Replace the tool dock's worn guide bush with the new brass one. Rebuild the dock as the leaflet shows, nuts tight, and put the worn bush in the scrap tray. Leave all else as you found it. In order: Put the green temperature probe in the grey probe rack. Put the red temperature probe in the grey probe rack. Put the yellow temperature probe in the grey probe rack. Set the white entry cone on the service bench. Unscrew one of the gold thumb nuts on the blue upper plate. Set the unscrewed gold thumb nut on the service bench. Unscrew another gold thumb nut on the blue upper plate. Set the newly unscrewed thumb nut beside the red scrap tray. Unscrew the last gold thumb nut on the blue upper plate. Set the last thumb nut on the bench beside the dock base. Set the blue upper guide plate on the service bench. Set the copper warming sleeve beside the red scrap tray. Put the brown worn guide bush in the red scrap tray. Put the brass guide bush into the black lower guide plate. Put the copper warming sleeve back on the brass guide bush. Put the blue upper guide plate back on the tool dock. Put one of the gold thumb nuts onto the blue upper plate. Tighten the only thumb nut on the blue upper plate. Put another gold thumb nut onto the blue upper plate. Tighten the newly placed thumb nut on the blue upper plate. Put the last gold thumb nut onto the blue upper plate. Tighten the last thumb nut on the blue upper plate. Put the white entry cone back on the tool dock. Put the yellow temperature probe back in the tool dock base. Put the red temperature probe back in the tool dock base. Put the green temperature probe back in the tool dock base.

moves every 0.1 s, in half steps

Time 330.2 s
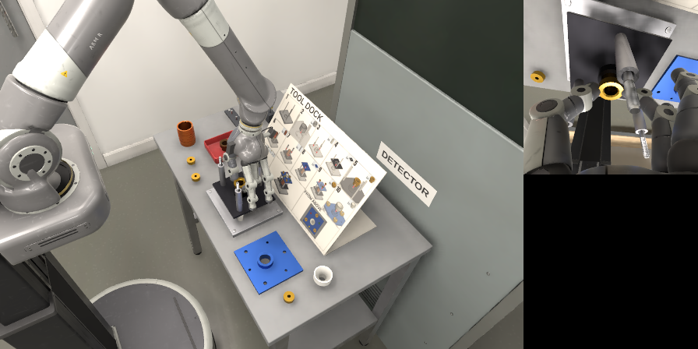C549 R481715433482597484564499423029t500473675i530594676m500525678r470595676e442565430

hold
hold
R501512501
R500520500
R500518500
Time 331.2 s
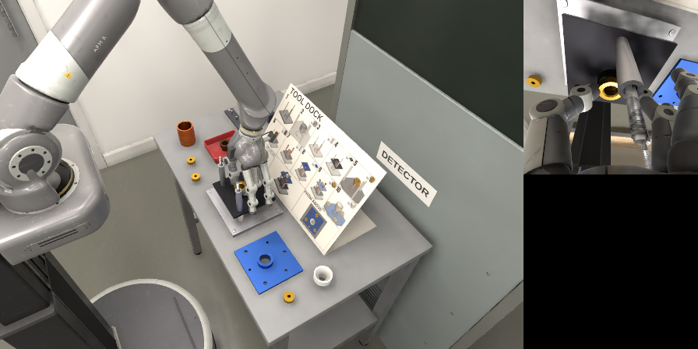C549 R481719434482597484564499423029t500473675i530594676m500525678r470595676e444567432

R500500500t500524491m500462482
Rt500508498m500486496
R500498500t500499500m500501500
Rt500498500m500502500
R500492500t500497500m500503500
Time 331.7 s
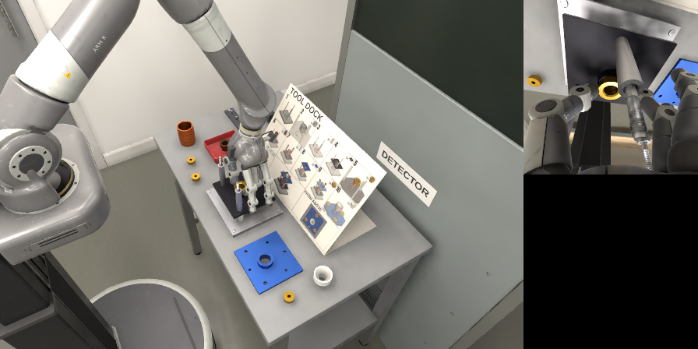C549 R481719434482597484564499423034t500470676i530594676m500528678r470595676e444567432

R500486500t500496500m500503500
R500474500t500493500i500515492m500506500r500514493
R500462500t500495500i500517491m500505500r500520489
R501454499i500517490r500520488
R500450500i500516489r500516489
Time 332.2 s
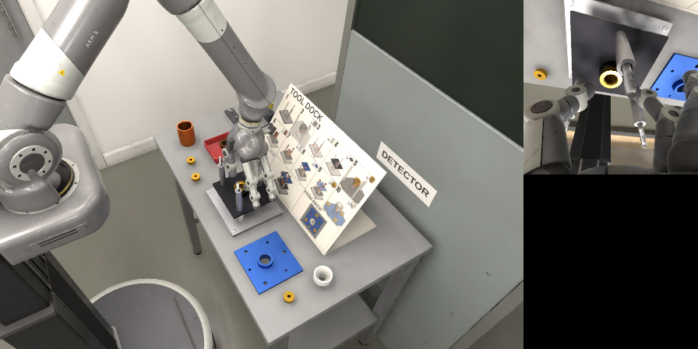C549 R481711434483597484564499423046t500464676i530609668m500534678r470612667e440561429

R499440501i500514490r500511491e475462477
R497426503i500511492r500508494
R493406510500502500500i500506495
R487392518501504499500r500504496
R475392532503506494500r500502498
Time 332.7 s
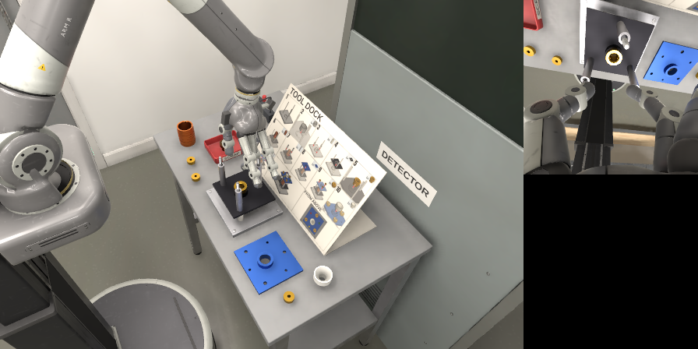C549 R479688436484598485562499422046t500464676i530623658m500534678r470623658e429548421

R463402546504510493500i500502498
R451424565507512490500
R440450582509516489500
R432480591509518486500
R431504593510518485500i500503497
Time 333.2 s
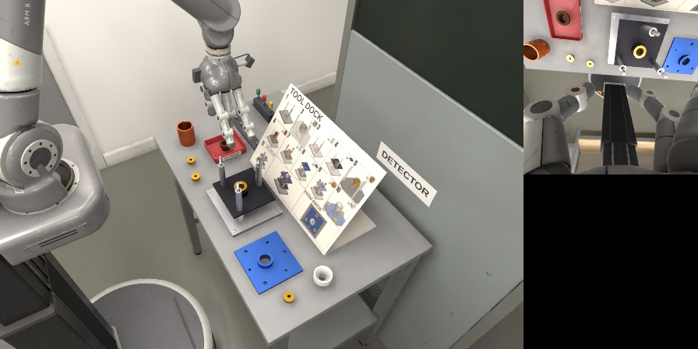C549 R466670455493600494551498414047t500464676i530623659m500534678r470625657e410537414

R431526593510518485500
R432540588510518485500
R435552586509518483500
R437558584509518483500
R440566579508516485500
